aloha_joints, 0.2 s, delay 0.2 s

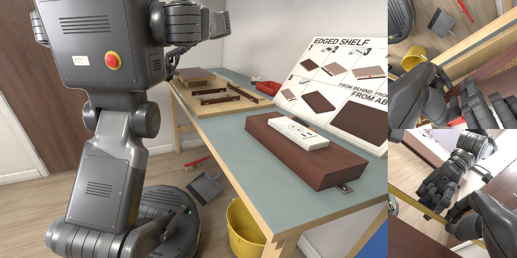R joints 94 16 -103 56 -30 79 87, 495 -5 953, -14 20 -97, -52 82 24, 0, tips 14 39 125, 24 54 126, 6 55 125, -10 43 56, -22 41 51. L joints 80 38 -93 117 55 -41 -144, 462 -34 945, 54 -84 -11, 13 -4 99, 7, tips 17 -30 107, 18 -62 108, 6 -43 69, -10 -41 61, -21 -40 55. Torso joints 287. Base. Camera -518 -374 1147, 85 20 -49, 21 -98 -3
[1.391, 0.663, -1.630, 2.046, 0.955, -0.718, -2.513, 0.08, 0.017, -0.030, 0.107, 0.018, -0.062, 0.108, 0.006, -0.043, 0.069, -0.010, -0.041, 0.061, -0.021, -0.040, 0.055, 1.632, 0.279, -1.795, 0.978, -0.530, 1.379, 1.521, 0.00, 0.014, 0.039, 0.125, 0.024, 0.054, 0.126, 0.006, 0.055, 0.125, -0.010, 0.043, 0.056, -0.022, 0.041, 0.051, 0.287, 0.000, 0.000, 0.000]

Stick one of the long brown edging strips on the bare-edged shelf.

[1.391, 0.662, -1.630, 2.045, 0.957, -0.717, -2.514, 0.00, 0.018, -0.033, 0.106, 0.019, -0.057, 0.106, 0.006, -0.043, 0.068, -0.010, -0.041, 0.061, -0.021, -0.039, 0.056, 1.633, 0.280, -1.795, 0.979, -0.530, 1.379, 1.521, 0.18, 0.015, 0.028, 0.124, 0.024, 0.064, 0.126, 0.007, 0.065, 0.125, -0.010, 0.042, 0.058, -0.022, 0.041, 0.054, 0.287, 0.000, 0.000, 0.000]
